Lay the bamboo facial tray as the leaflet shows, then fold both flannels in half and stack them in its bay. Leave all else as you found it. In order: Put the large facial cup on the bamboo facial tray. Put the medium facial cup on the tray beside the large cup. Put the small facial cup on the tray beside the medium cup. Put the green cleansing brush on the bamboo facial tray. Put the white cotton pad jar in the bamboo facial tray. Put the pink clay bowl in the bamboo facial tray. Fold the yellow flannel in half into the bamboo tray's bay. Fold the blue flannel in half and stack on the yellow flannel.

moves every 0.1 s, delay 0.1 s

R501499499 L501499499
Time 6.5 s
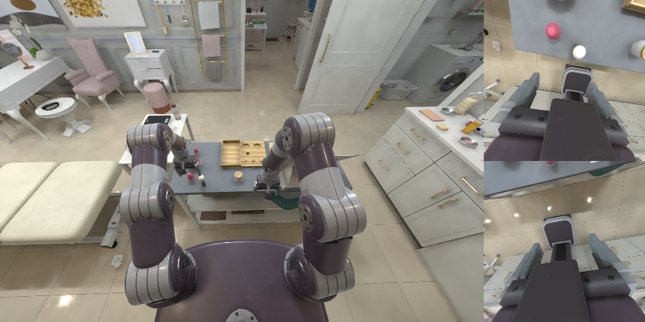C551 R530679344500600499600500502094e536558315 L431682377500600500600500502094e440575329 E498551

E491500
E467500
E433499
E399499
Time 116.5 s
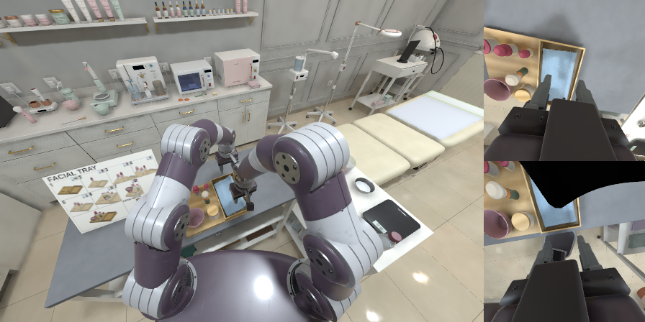C548 R501657336495599512591500540050e526545293 L483657378495599509592501540050e470562317 E500548

hold
R502513504500500500493 L502512504500500500493
R503527511499500500482 L503526509499500499484
R504541517497501499500 L503539514
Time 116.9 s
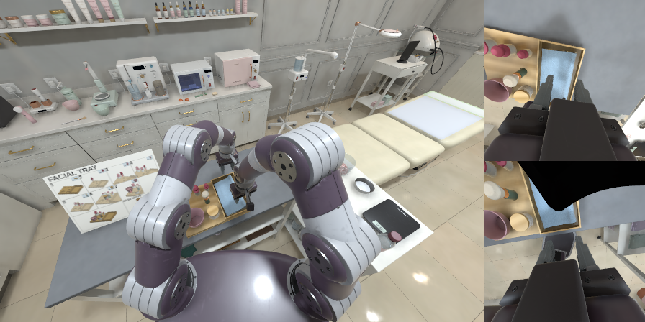C548 R501661338495599512591500540032e526546295 L483661380495599509592501540034e470563319 E500548

R504546520497501499491 L504545516499500499492
R504546518498500499500 L504545515499500499500
R505539515499500499500 L504537512
R503525509 L502523507
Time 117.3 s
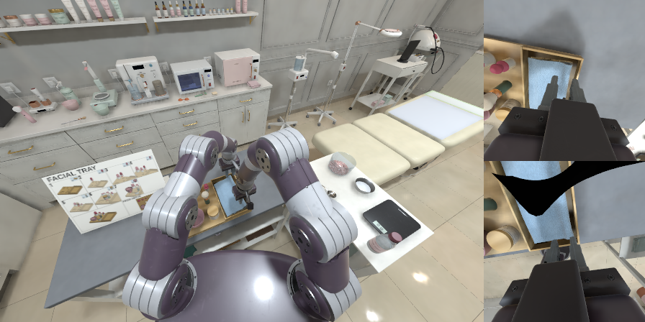C548 R502677344496600507592501540023e521559309 L485677385496600506592501540026e472577327 E500548

R502511503500500500500 L501510502
hold
hold
hold
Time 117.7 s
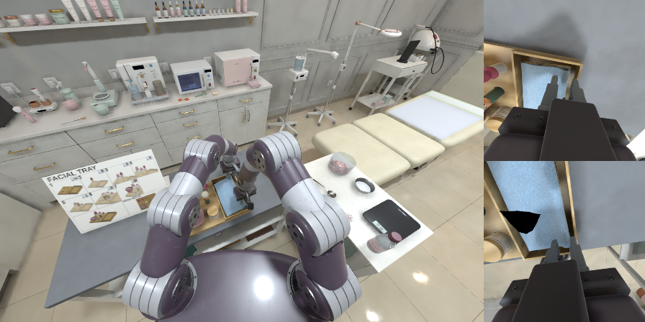C548 R503684347497600506592501540023e520565314 L485683387497600507592500540026e473583330 E500548

hold
hold
hold
R500500500 L500499500
L500500501
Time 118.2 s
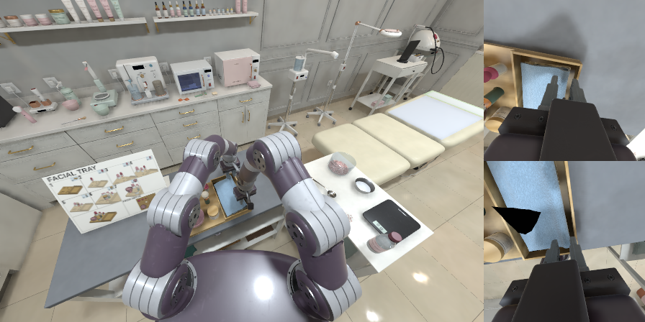C548 R503684347497600507592500540023e520565314 L485683387497600507592500540026e473583330 E500548

hold
R500499500
hold
R500500499 L500500498
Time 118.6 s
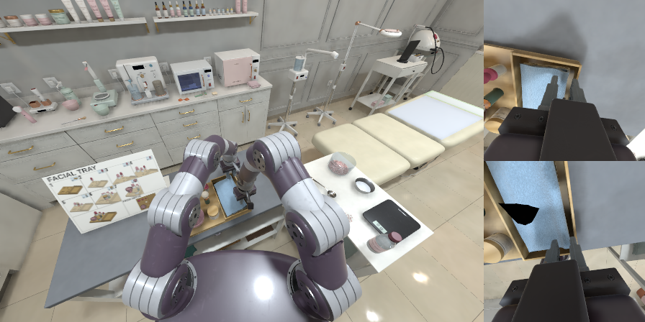C548 R503684348497600507592500540023e520565314 L485683388497600507592500540026e473584330 E500548

R500506499 L500505498499500499500
R499513499 L500511498
R499515499500500499500 L499513499
R500512499 L500512499
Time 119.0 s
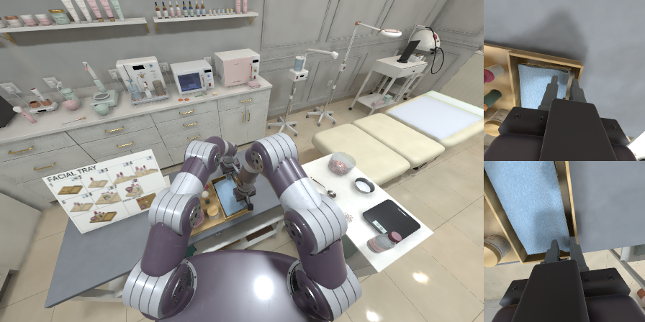C548 R503688348497600506592500540023e519567316 L485687387498600506592500540026e472586331 E500548

R500509499 L500510499
R500507499500500500492 L500508498500499500491
R500504498
R500501498500500500493 L501501498501500500489
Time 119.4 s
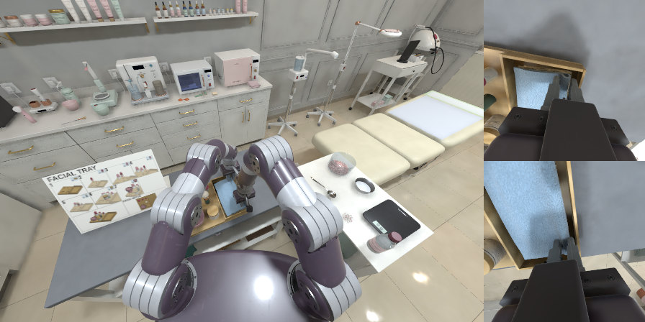C548 R503692348498600506592500540015e518571317 L485691387498600506592500540021e473589332 E500548

L501499499
R500499499500500500495 L500499499500500500495
L500499499500500500495
hold
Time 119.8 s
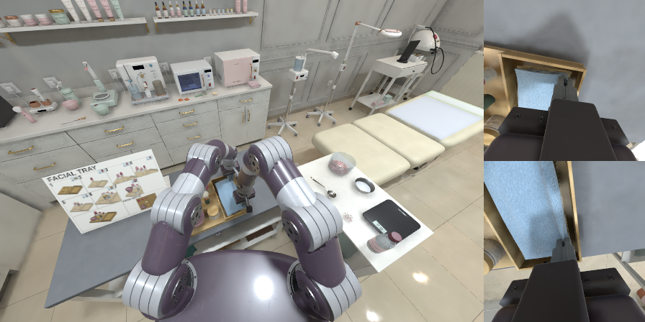C548 R503692348498600506592500540004e518571317 L485691387498600506591500540005e473589332 E500548

R501499498
hold
L500499499500500500490
hold
R500498499 L500498499
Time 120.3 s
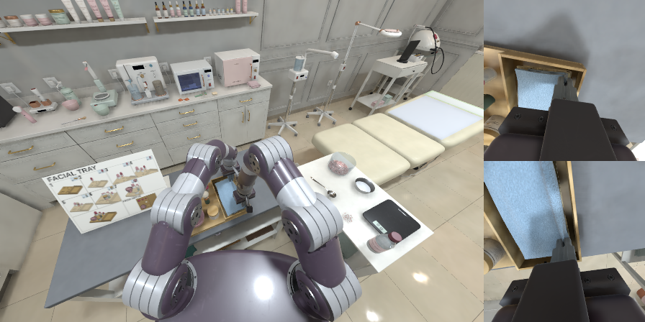C548 R503692347498600506592500540004e518571317 L485691387498600506592500540004e473589332 E500548

R499491499 L499491499
R498483498501500501500 L498483499
R496477497 L496477498
R494473497 L494474497500500501500
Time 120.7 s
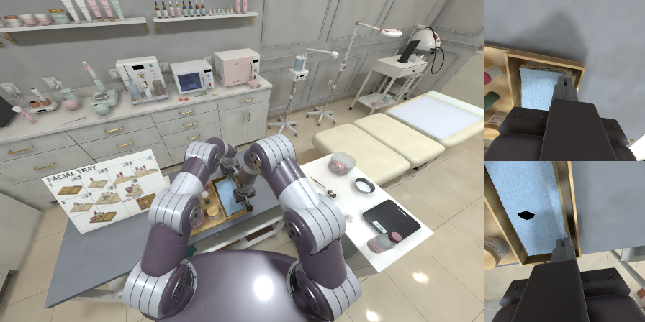C548 R502688347497600507592500540004e518568315 L485687387498600506592499540004e472587331 E500548

R492470497 L493470497
R491468496 L493467497
R494466496 L495465498
R497465498 L498465499
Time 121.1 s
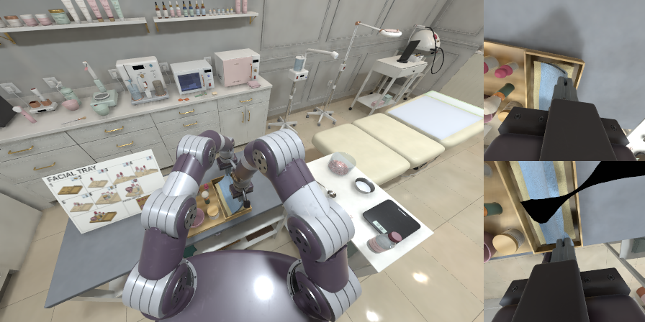C548 R499675346497600507592500540004e519560309 L482675386497600507592500540004e470578328 E500548

R500466499 L501466500
R502469500 L502468501
R502479500 L502478500
R501489500 L501488500
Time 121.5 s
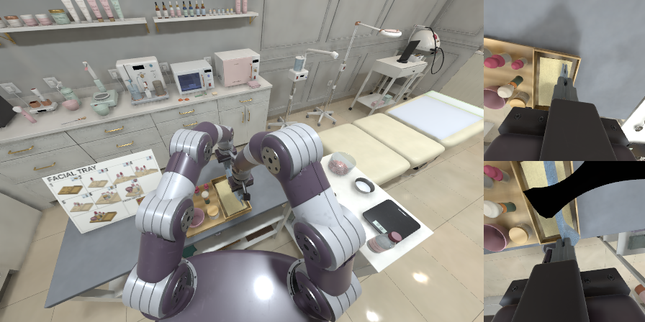C548 R499662347496600507592500540004e523552303 L482661387497600507591500540004e469570325 E500548

hold
hold
hold
hold
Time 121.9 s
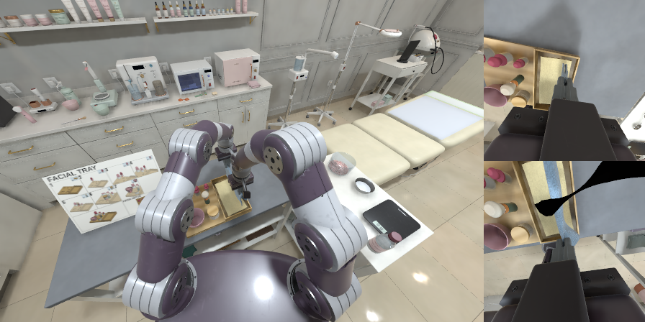C548 R499660347497600507592500540004e524551302 L482660387497600506592500540004e469569324 E500548

hold
hold
hold
hold
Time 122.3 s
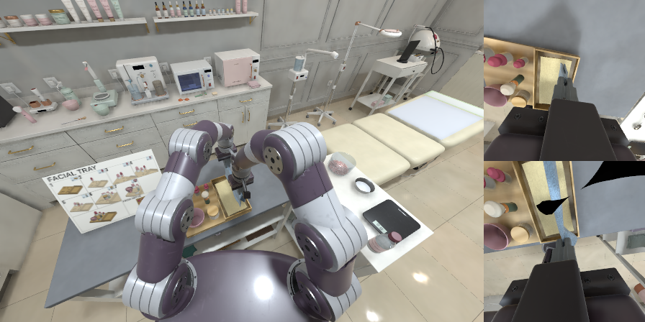C548 R499660347497600507592500540004e524551302 L482660387497600506592500540004e469569324 E500548

R509501502 L508501503502501501500
R517504506500500499500 L516503507504501502500
R521506508 L521505509505500502500
R520507508 L520506509506500502500
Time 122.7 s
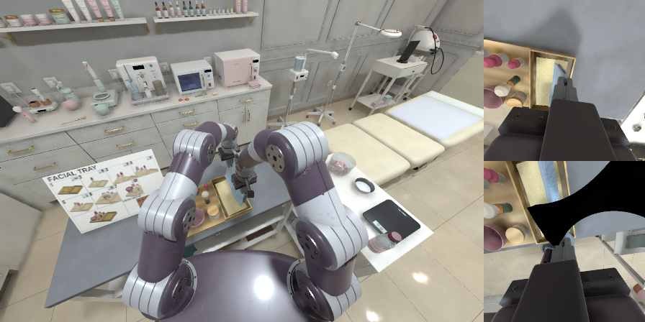C548 R503662349497600507592500540004e525551303 L486661389495599509592501540004e471571325 E500548

R515511506500500499500 L514511506
R508517502 L507516502503501501500
R498521498 L497521499500500500500
R489522494500500500500 L489522495499500499500
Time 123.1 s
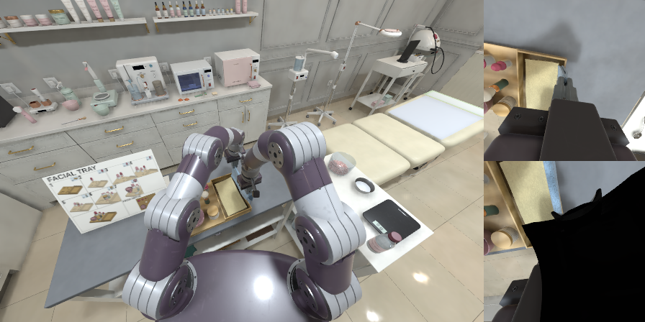C548 R508668351498600506592500540004e526554307 L491667391494599514592500539004e475575326 E500548

R480520490 L480520491497500498500
R474517487 L474517488497500498500
R472517486 L472517486497500499500
R472519486 L473517487498500499500
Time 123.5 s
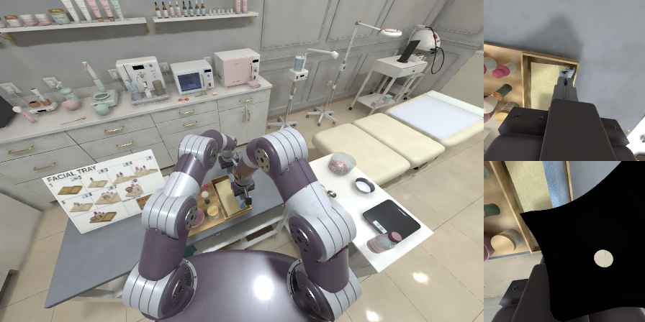C548 R500676347498600506592499540004e521559309 L483676387496599510592500540004e472577327 E500548

R474520487 L475518488
R476520488 L477519489499500500500
R479518489 L480519490
R481517490 L482517491499500500500
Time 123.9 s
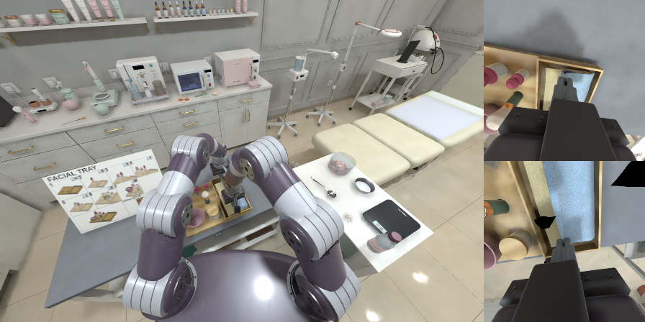C548 R490684343499600506592499540004e512566310 L473684383497600507592500540004e466578329 E500548

R484515491 L485515492
R488513492 L488512494
R493507495 L493506496
hold
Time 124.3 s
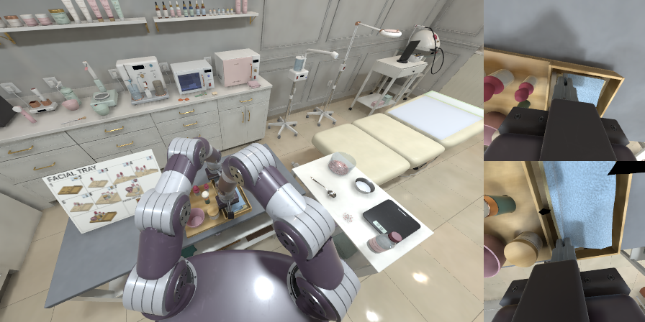C548 R484690340498600506592499540004e507571310 L467690380498600506592500540004e463581330 E500548

hold
hold
R500499499500500501512 L501499500500500500512
R500498500 L501498500
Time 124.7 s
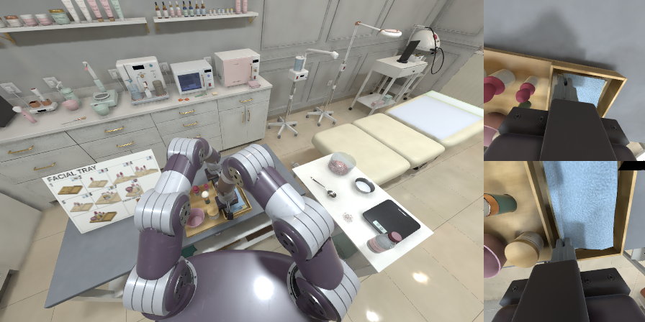C548 R484691340498600506592499540004e506572310 L466690380497600507592500540004e462581330 E500548

R500489500 L501489499
R501479499500500500504 L501479499500500501504
R504472498501500500500 L504472498
R508468498501500501513 L509468498501500500512
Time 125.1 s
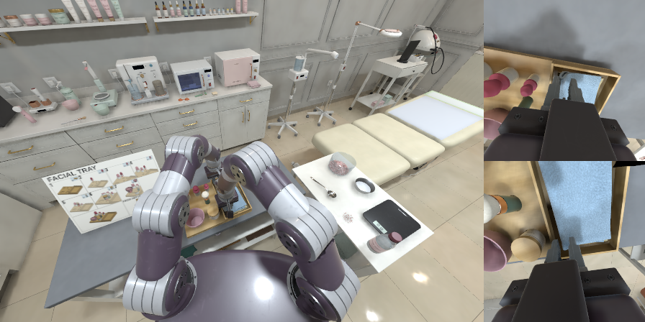C548 R484687340497600506592500540020e508569308 L466686380497600507592500540020e462578328 E500548

R515464497502500501500 L516463497501500500500
R522460496503500501511 L521460496501500501512
R525458496503500501500 L524458496501500501500
R525459496503500501506 L524459496501500501506
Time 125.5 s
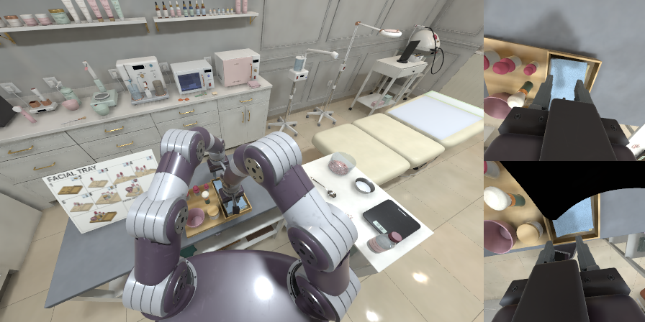C548 R490670339495599510592500540044e515557302 L473669379496600509592500540044e465569323 E500548

R520467497 L520467497
R514477498501500500500 L514476498
R507488499 L507488499500500500500
hold
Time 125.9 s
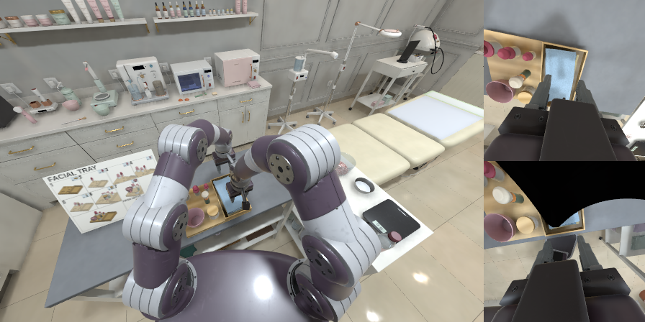C548 R497658338494599513592501540050e524547295 L480657379496599510592500540050e468562318 E500548

L500499499
hold
hold
hold
R500499499
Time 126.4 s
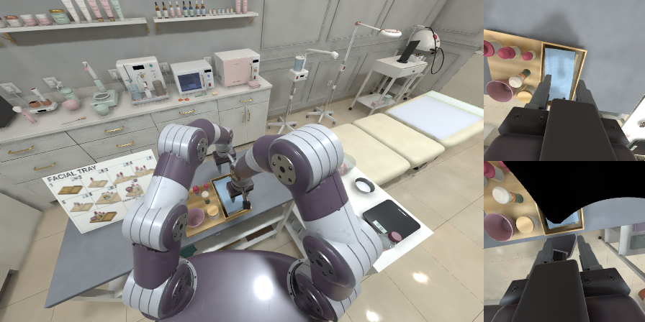C548 R498657338494599513592500540050e525546294 L481657379496599510592500540050e468561317 E500548

L501499498
hold
hold
hold
hold
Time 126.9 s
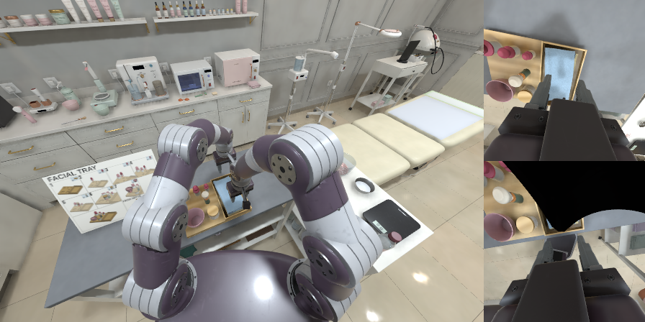C548 R498657338494599513592500540050e525546294 L481657378496599510592500540050e468561317 E500548

hold
hold
hold
hold
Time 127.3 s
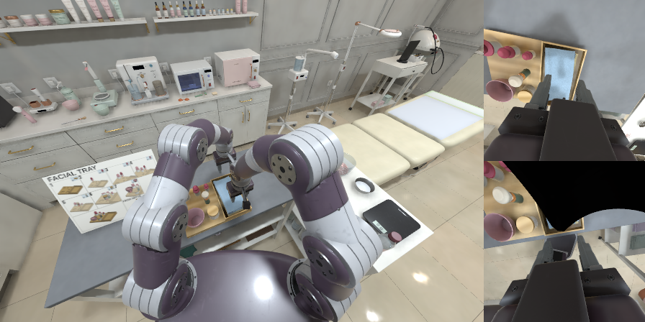C548 R498657338494599513592500540050e525546294 L481657378496599510592500540050e468561317 E500548

hold
hold
hold
hold
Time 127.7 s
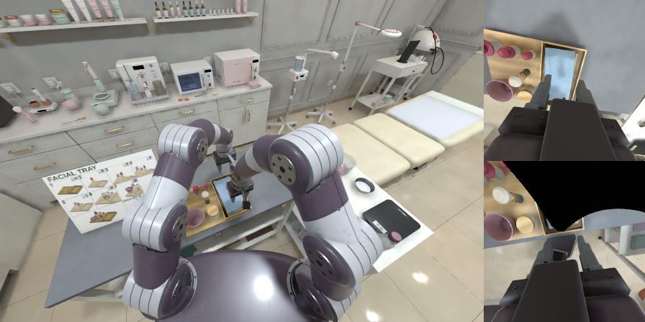C548 R498657338494599513592500540050e525546294 L481657378496599510592500540050e468561317 E500548

done
